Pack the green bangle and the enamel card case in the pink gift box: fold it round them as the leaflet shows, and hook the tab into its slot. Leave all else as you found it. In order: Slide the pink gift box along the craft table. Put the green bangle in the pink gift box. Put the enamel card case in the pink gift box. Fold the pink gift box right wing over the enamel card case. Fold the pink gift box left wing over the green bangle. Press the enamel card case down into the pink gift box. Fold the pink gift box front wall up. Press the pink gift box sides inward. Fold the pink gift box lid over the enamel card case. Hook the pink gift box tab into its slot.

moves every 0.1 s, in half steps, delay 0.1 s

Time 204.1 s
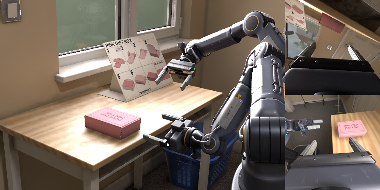C520 R533619606448549430420500560110e613555597 L517639552420501560444534425110e602573532

hold
hold
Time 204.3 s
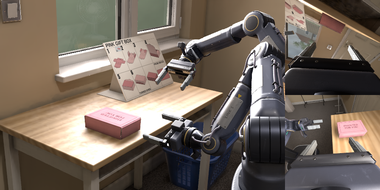C520 R533619606448549430420500560110e613555597 L517639552420501560444534425110e602573532

done
